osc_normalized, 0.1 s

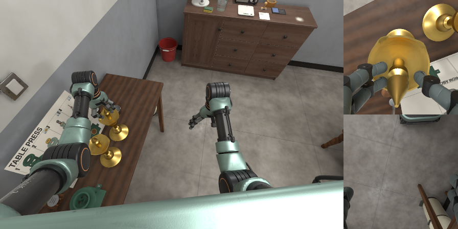R 482 -207 1017, 0 0 -100, 0 100 0, 126, tips 0 -75 146, 12 74 147, -12 74 147. L 597 283 1010, 0 0 -100, -71 70 0, 35, tips 0 26 145, 12 -26 146, -12 -26 147. Base. Camera 124 -6 1693, 53 -5 -84, -10 -100 0

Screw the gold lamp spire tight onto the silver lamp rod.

[0.000, 0.000, 0.000, 0.000, 0.000, 0.000, -1.00, 0.000, 0.000, 0.000, 0.000, 0.000, 0.000, 0.000, 0.000, 0.000, -0.001, -0.002, 0.002, 0.002, 0.001, 0.328, 0.44, 0.000, 0.000, 0.000, 0.000, 0.000, 0.000, 0.000, 0.000, 0.000, 0.000, 0.000, 0.000]
